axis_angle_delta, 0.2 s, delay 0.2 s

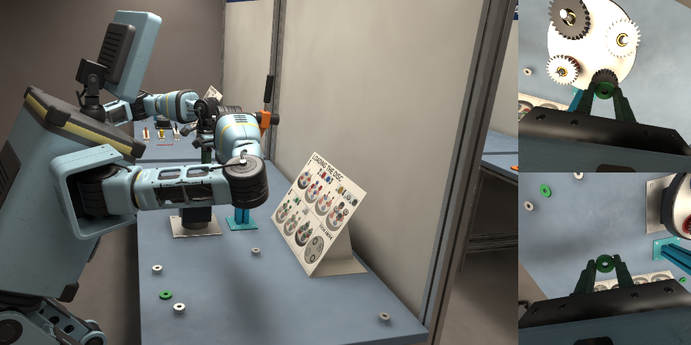R 436 -184 244, 0 0 -100, 32 95 0, 32. L 522 95 214, 0 0 -100, 23 97 0, 32. Base. Camera -208 -1250 719, 55 77 -32, 82 -56 6

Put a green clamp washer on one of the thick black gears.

right gripper: 0.0
left position: -0.1 0.1 -0.8; gripper: 0.0
